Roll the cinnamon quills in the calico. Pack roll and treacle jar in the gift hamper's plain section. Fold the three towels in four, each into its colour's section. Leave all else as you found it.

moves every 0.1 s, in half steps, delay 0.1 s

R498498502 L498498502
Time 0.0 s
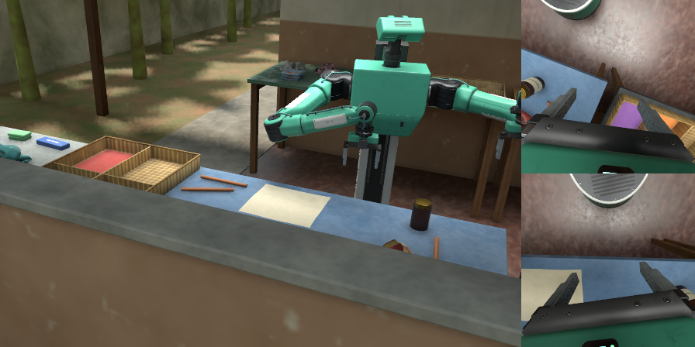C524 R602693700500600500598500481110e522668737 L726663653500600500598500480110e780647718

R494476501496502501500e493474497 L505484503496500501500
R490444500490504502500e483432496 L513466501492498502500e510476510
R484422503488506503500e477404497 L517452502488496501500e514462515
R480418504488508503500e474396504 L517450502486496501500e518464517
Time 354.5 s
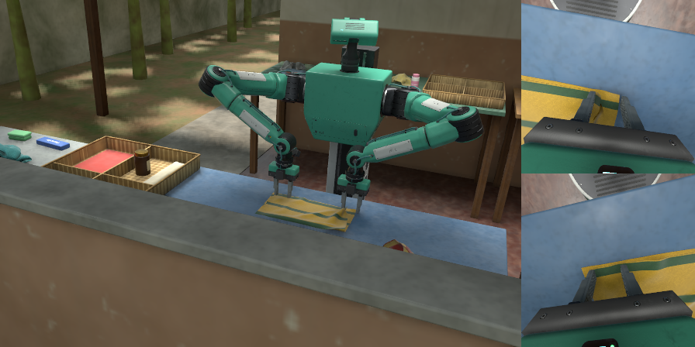C524 R527724694500600500591500459045e458619732 L590724665499600501591501458045e671628643

R500478500 L500478500
R500476502500498500500 L498474502
R498468500500488500500 L498468502
R496458499500476500500 L495458503
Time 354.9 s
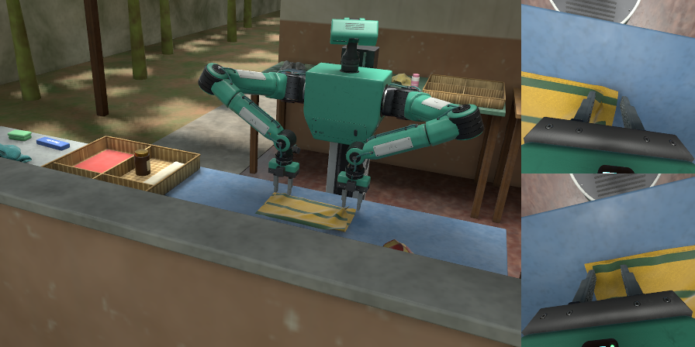C524 R527720693500600500592500461045e458617734 L590719665501600500591500459045e672625644

R493454497500472500500 L493452504
R491458498500472500500 L497456505
R496472499500482500500 L498472502
L500490502
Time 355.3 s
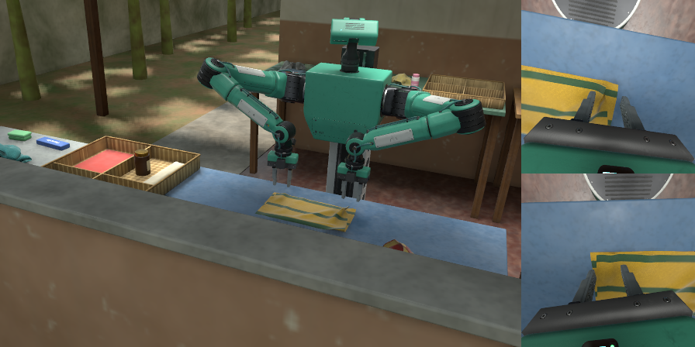C524 R525710693500600500598500480045e456613738 L589710666500600500591500459045e673621645

hold
hold
R491496498500484500500e499496504 L491496506
R482492494500468500500 L484494510e475492497
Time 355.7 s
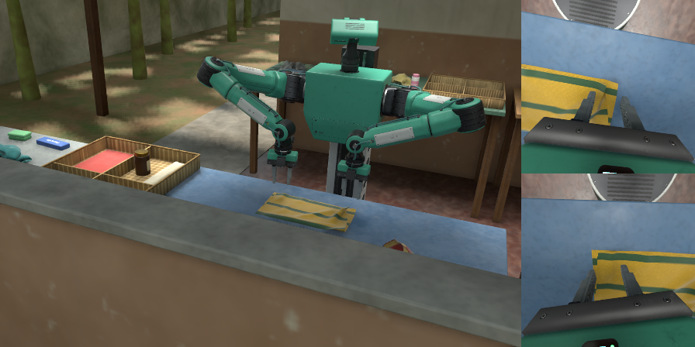C524 R525710692500600500598500482045e456612738 L589709666501600500591500459045e672621644

R480490492500462500500 L480492511
R481490490500462500500 L478492511
R481490490500462500500 L480492512
R479490490500462500500 L480492512
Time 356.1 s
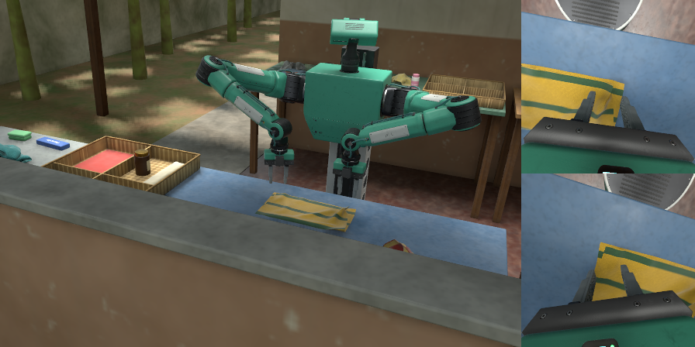C524 R521708690500600500599500511045e454612741 L584708668501600500591499459045e666619644

R479490490498462500500 L480492512
R479492490498462500500 L480494512
R482492492500462500500e497500507 L482494510
R482492492500462500500 L482494510
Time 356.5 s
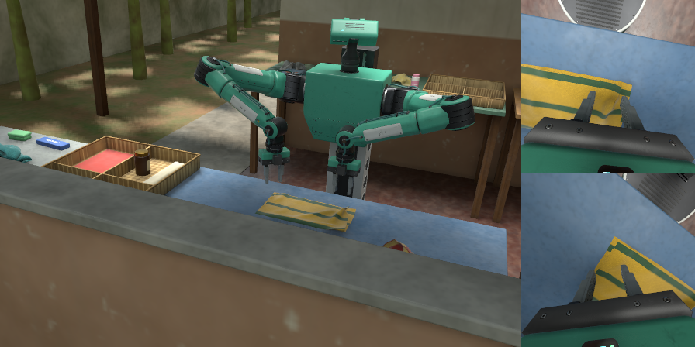C524 R516706687501600500592500539045e452613744 L580707670501600500591499459045e661619643

R481490490500462502500 L482492510
R481490490500462502500 L482492510500498500500
R481492490500462500500 L479492509
R481492490500464500500 L479494509
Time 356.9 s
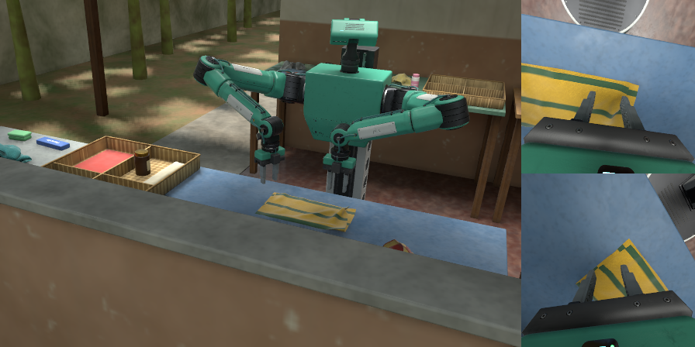C524 R512705685500600500577500564045e451614746 L576705672501600500591499459045e657618643

R481492490500464500500e497500507 L480494511e476494501
R481490490498462500500e497498507 L480492511498500502500e476492501
R479488490498462500500 L480490511
R479488490500462500500 L480492512
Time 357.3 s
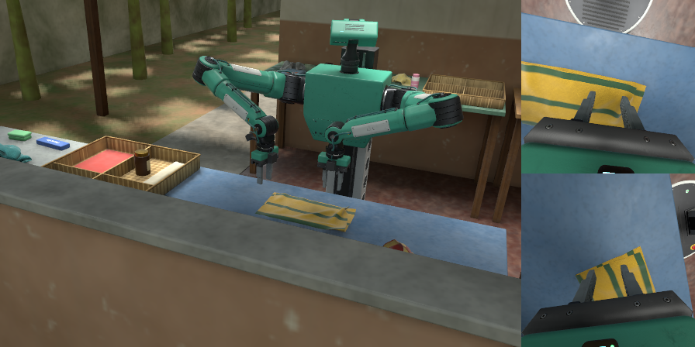C524 R507703682500600500555500583045e450614748 L571704674500600500591500460045e651617643

R482492492500462500500 L480494512
R483492489500462500500 L478492513
R493494487500462502500 L473496516
R503500485498462502500e508500482 L467502519
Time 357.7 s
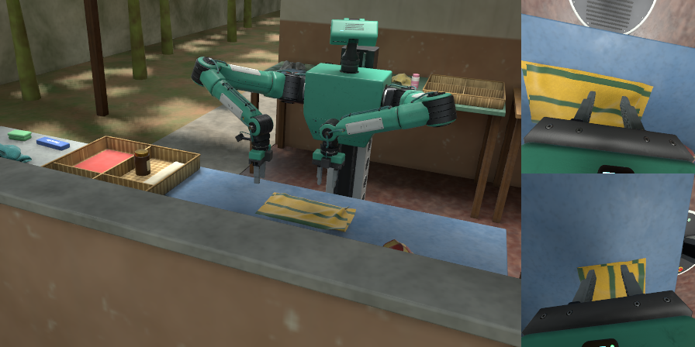C524 R503701680500600500529499596045e449615749 L566703676500600500591500460045e645616643

R508504482498462500500e510502479 L463504518
R508504480500462500500e510508479 L463502516
R506504480500462500500e508510480 L465502518
R506504482500462500500 L465502518
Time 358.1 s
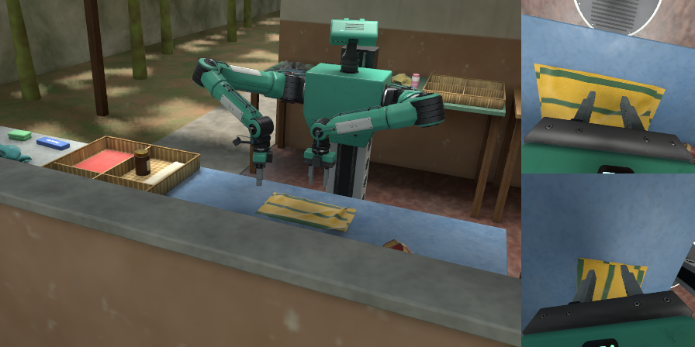C524 R504702675500600500500500600045e451616745 L557704680500600500591500460045e636617644

R506504482500462500500 L465504520
R506506480500462500500 L465504520
R506506482498462500500 L465502518e459504509
R506506482498462500500 L465502516e461504510
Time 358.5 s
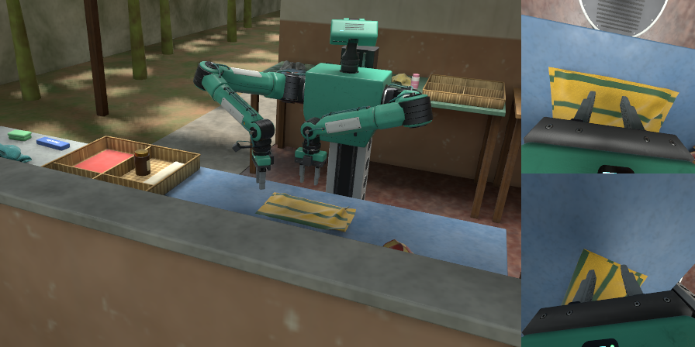C524 R505704671500600500471500596045e452619741 L549705684500600500591500460045e626618646

R508502482500462500500e512506479 L465502518e461506510
R508502480500462500500e512504479 L465502516
R508502480500462500500e510506479 L463502516
R508504482500462500500 L463504518
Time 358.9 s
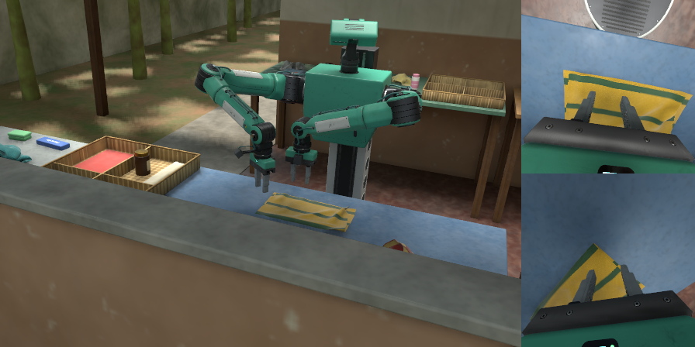C524 R506705666500600500444500583045e455620737 L541706687500600500591500460045e618619648

R506502482498464500500 L463504518
R507502484498464500500 L465504520
R506502482500462500500 L465502520
R508504482500462500500 L465500518
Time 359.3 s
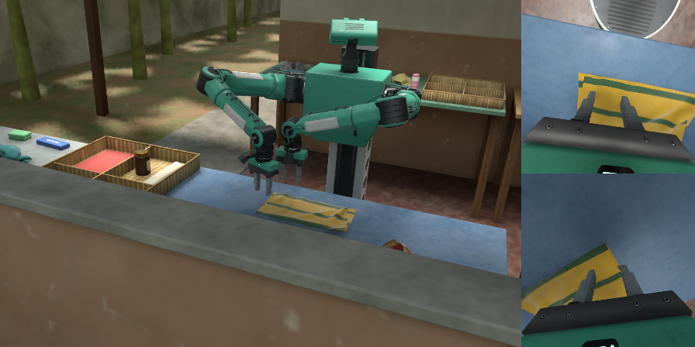C524 R508706662500600500423500564045e456622734 L532707691500600500591500460045e609621651

R508504482500462500500e512506481 L463500518
R507504484500464500500 L465502518
R504500491498478500500 L480500511
hold
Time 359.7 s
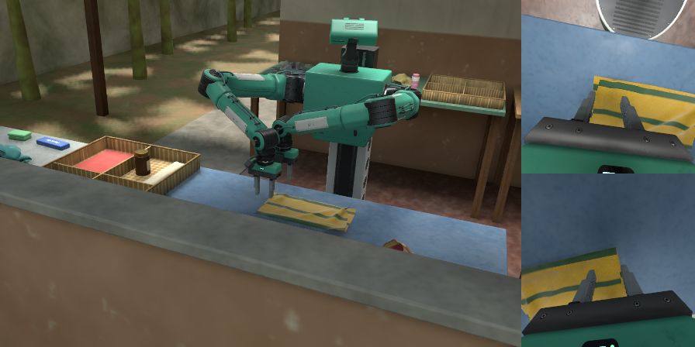C524 R509707658500600500409500541045e458623731 L524707695500600500591500459045e602623655

hold
hold
hold
hold
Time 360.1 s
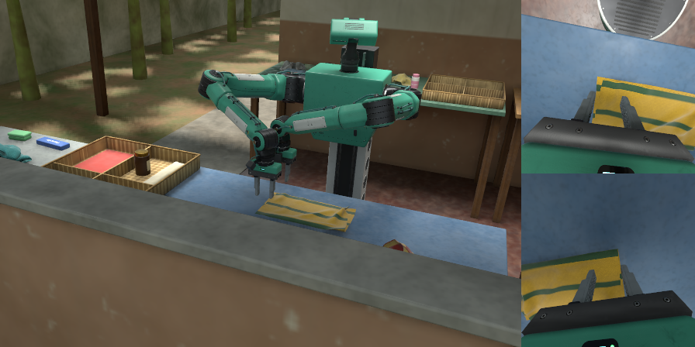C524 R509707658500600500408501540045e458623731 L524707695500600500591500460045e602623654

hold
L504500501
hold
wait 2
R504524499500500502500 L504524501500498498500
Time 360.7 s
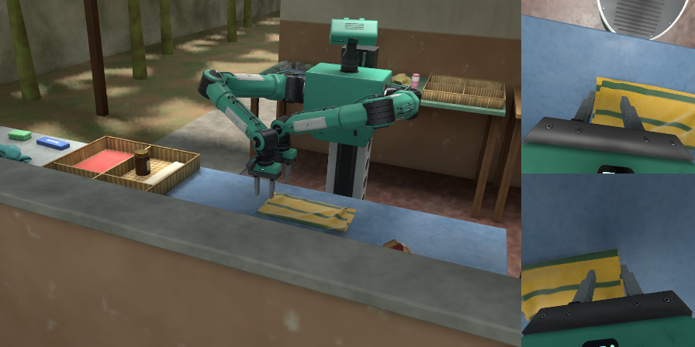C524 R509707658500600500408501540045e458623731 L524707695500600500591500460045e603623654

R503548497 L504552501499498496500e486528503
R501558496 L504562499499500496500e483532506
R501554496e509528484 L504556499499500496500
R502534498 L504536499
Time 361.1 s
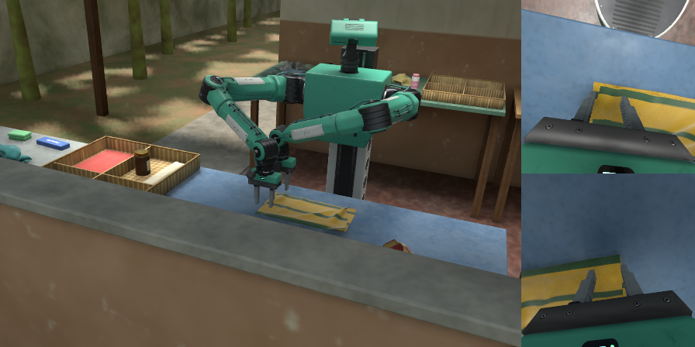C524 R508719657500600500408500540045e459629728 L525720695503600499592497460045e599629655

R504516499 L502516502498500500500
R502508502 L502508502
R502508502 L502506502
R502508502 L502508502
